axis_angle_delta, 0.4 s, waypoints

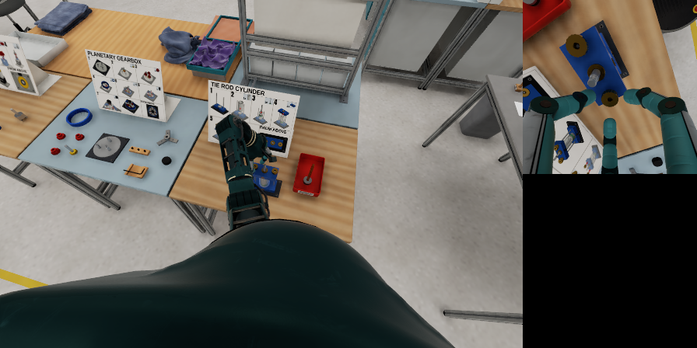R 549 141 981, 1 -1 -100, -49 87 -1, 42, tips 0 -30 152, 25 15 153, -25 15 152. Base. Camera 95 14 1720, 48 11 -87, 21 -98 0

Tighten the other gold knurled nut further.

position: 0.1 0.0 0.5; rotation: -0.21 0.84 0.51 0.6; gripper: 4.2; thumb: 0.0 0.0 0.0; index: 0.0 0.0 0.0; middle: 0.0 0.0 0.0
base: 0.0 0.0 0.0
